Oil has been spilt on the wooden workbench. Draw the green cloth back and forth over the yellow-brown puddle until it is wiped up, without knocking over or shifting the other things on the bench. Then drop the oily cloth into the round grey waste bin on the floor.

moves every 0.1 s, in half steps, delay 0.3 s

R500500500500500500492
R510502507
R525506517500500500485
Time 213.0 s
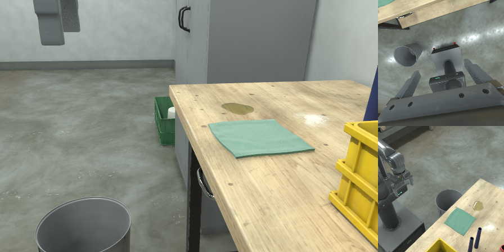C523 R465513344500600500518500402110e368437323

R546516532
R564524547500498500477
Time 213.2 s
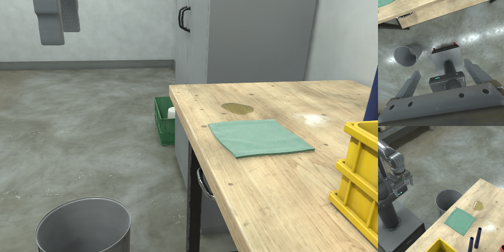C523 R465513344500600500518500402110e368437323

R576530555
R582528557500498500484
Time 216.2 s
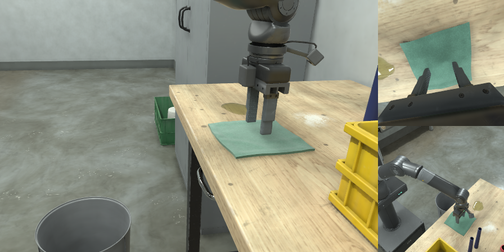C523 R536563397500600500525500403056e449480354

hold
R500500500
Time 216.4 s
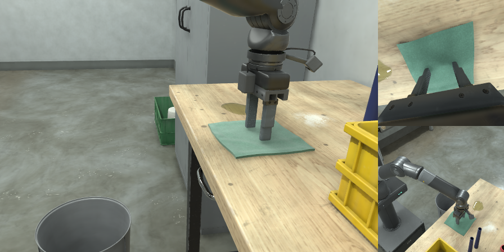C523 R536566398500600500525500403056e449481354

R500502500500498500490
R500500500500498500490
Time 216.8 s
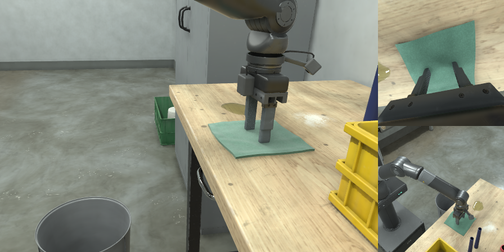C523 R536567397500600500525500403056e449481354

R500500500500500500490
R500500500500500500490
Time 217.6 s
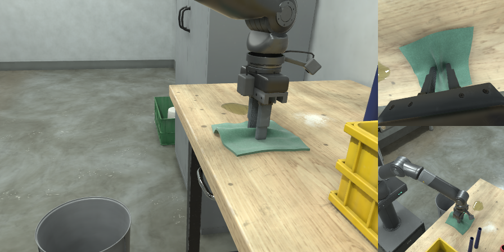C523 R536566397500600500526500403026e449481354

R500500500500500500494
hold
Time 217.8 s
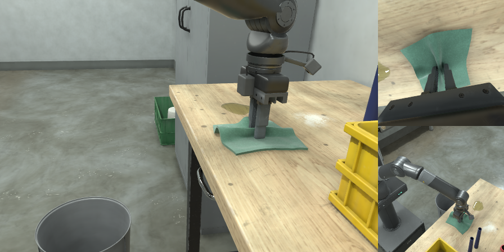C523 R536567397500600500526500403013e449481354

hold
hold
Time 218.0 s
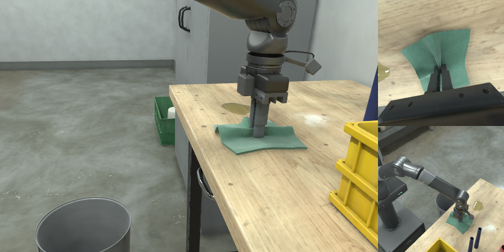C523 R536566397500600500526500403006e449481354

hold
hold
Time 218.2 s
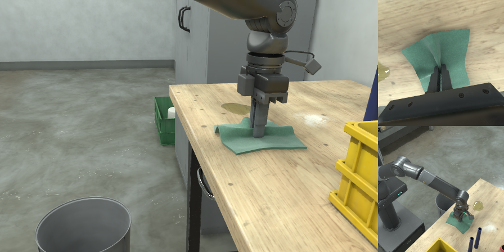C523 R536567397500600500526500403006e449481354

hold
hold
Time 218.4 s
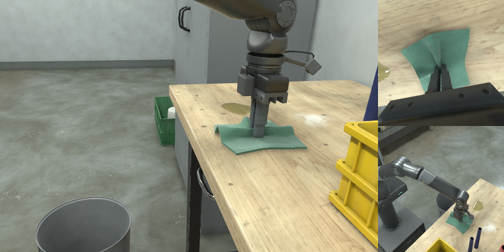C523 R536567397500600500526500403006e449481354

hold
hold
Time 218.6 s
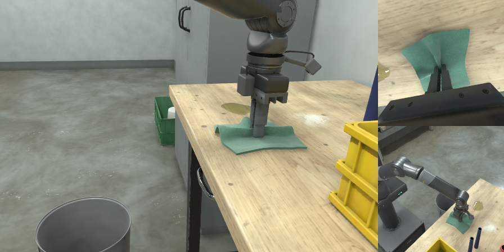C523 R536567397500600500526500403006e449481354

hold
hold
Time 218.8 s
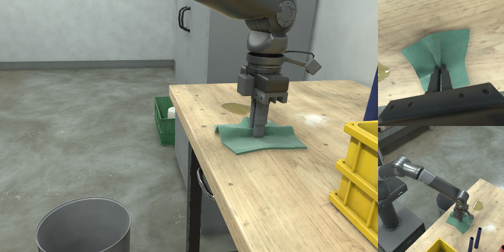C523 R536567397500600500526500403006e449481354

hold
hold
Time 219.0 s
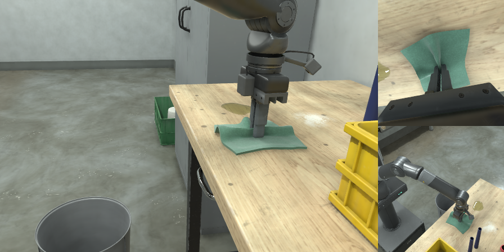C523 R536567397500600500526500403006e449481354

hold
hold
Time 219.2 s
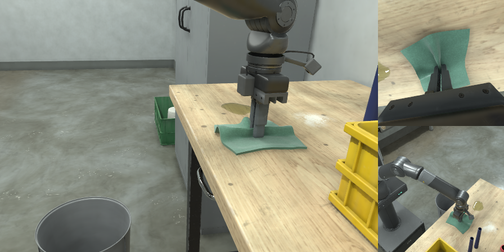C523 R536567397500600500526500403006e449481354

hold
hold
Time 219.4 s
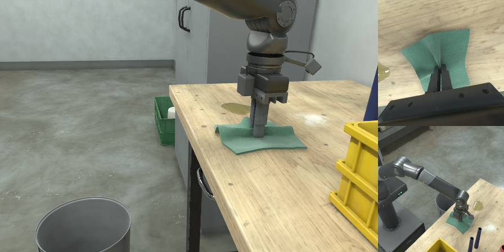C523 R536567397500600500526500403006e449481354

hold
hold
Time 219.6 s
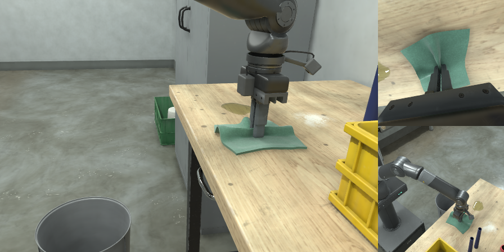C523 R536567397500600500526500403006e449481354

hold
hold
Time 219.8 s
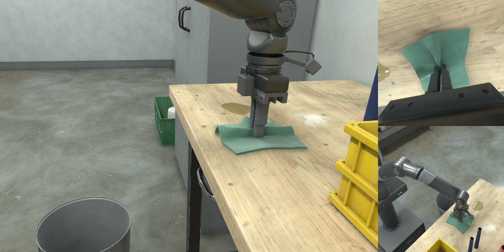C523 R536567397500600500526500403006e449481354

hold
hold
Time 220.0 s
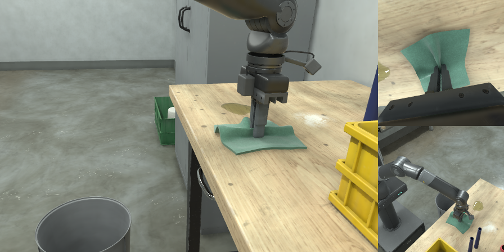C523 R536567397500600500526500403006e449481354

hold
hold
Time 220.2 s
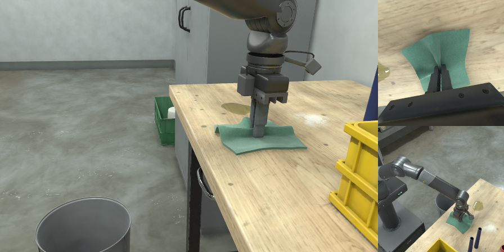C523 R536567397500600500526500403006e449481354

hold
hold
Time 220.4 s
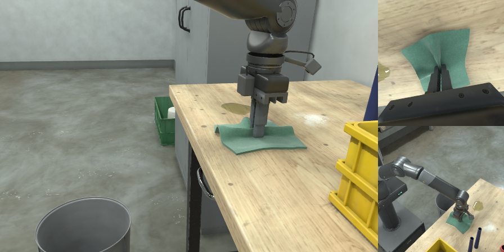C523 R536567397500600500526500403006e449481354

hold
hold
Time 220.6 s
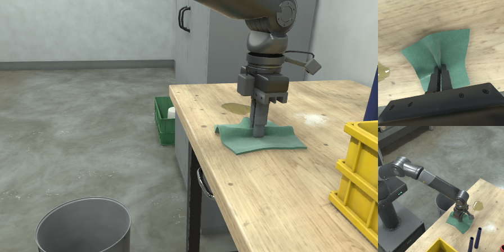C523 R536567397500600500526500403006e449481354

hold
hold
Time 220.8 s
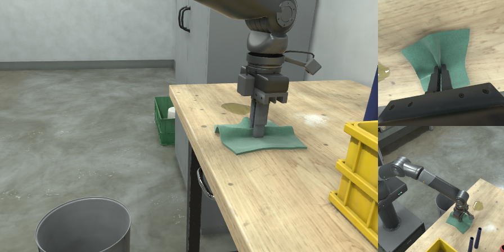C523 R536567397500600500526500403006e449481354

hold
hold
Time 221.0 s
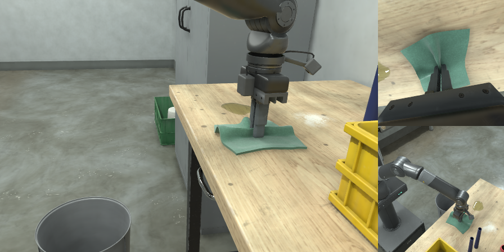C523 R536567397500600500526500403006e449481354

hold
hold
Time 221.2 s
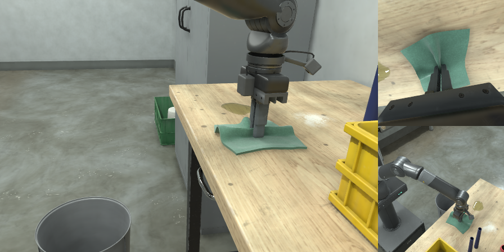C523 R536567397500600500526500403006e449481354

hold
hold
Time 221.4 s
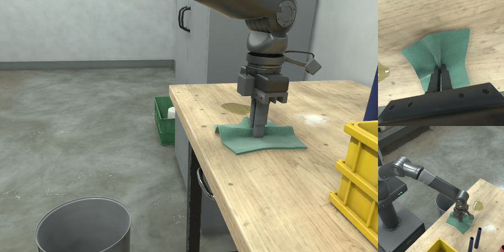C523 R536567397500600500526500403006e449481354

R500498500
R500486500
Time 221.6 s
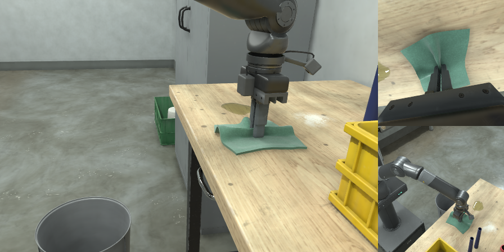C523 R536567397500600500526500403006e449481354

R502476499
R500482500
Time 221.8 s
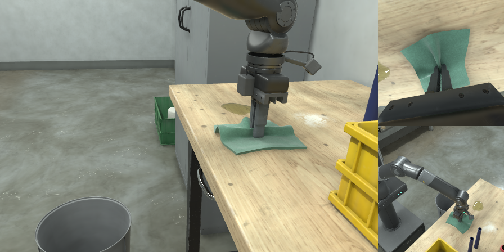C523 R536567397500600500526500403006e449481354

R499494498
hold
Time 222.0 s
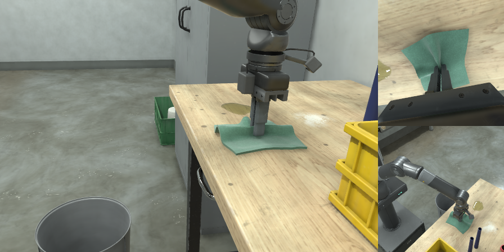C523 R536565397500600500526500403005e449481354

hold
R489506534502500495500
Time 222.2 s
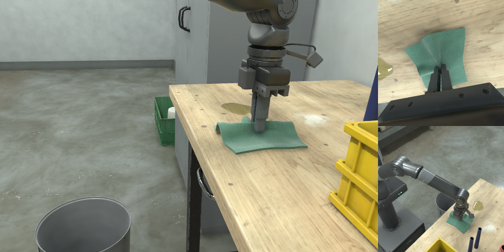C523 R536563397500600500526500403005e449480354

R479512569502500490500
R471514595503500488500
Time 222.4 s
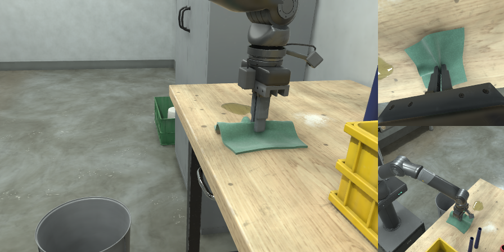C523 R536563397500600500526500403005e449480354

R469514605504500489500
R468508612504500489500
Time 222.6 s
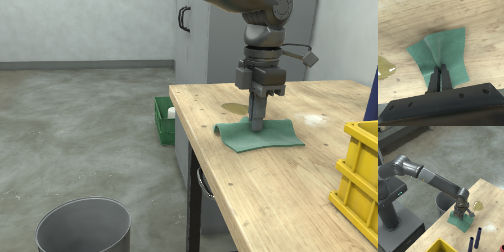C523 R534564402502600501526500403005e448480355

R472504610503500488500
R469502609503500488500
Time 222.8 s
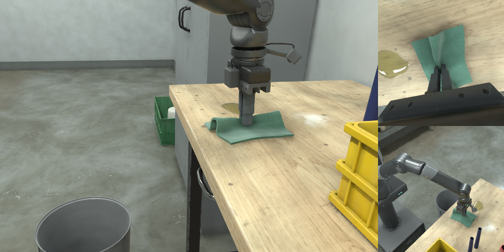C523 R531566412507600502526500403006e446479360

R467504606504500489500
R471506595
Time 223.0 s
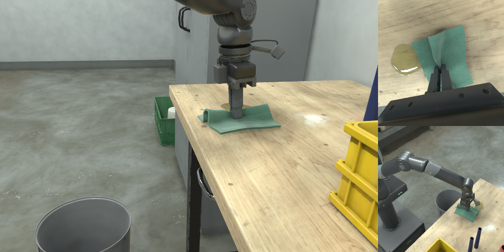C523 R528566424511599503525500403006e444480365

R483506576
R508508523
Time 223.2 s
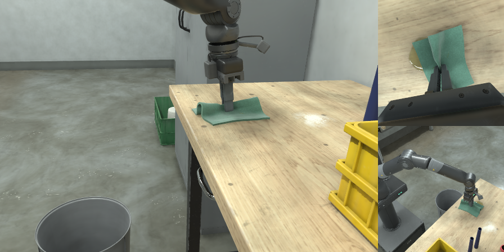C523 R525566436515599504525500403006e441482371

R535508466
R554508426
